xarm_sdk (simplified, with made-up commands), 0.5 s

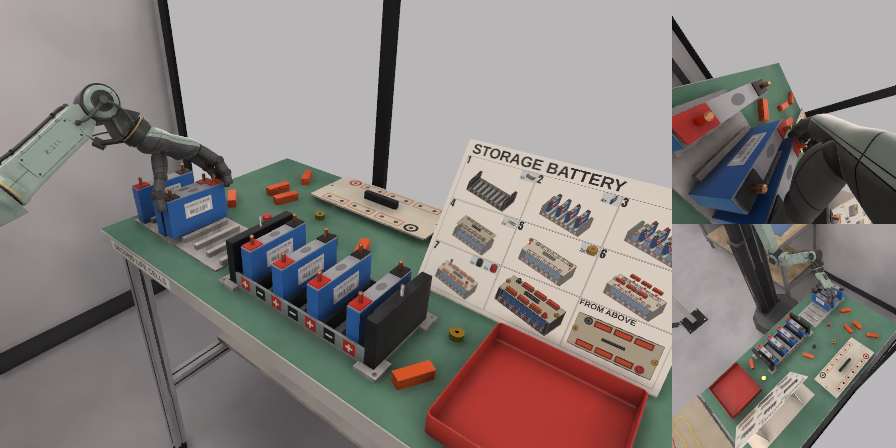R 620 -60 958, -1 -46 -89, 100 -4 1, 115, tips 20 -25 141, 28 138 141, 6 136 145, -16 132 142. Base. Camera 49 -851 1414, 71 50 -49, 58 -81 2
arm.set_servo_cartesian([619.8, -59.7, 958.3, 179.6, 27.6, 87.2])
arm.set_gripper_position(850)
arm.move_thumb(19.8, -24.7, 140.6)
arm.move_index(28.1, 137.7, 140.8)
arm.move_middle(5.7, 136.3, 145.0)
arm.move_ring(-16.1, 132.5, 142.2)
base.move(0.0, 0.0, 0.0)

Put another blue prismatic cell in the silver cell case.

arm.set_servo_cartesian([619.5, -59.7, 987.7, 179.5, 27.6, 87.2])
arm.move_thumb(16.4, 1.5, 147.6)
arm.move_index(26.2, 119.9, 146.6)
arm.move_middle(6.0, 115.5, 148.0)
arm.move_ring(-16.2, 132.8, 142.1)
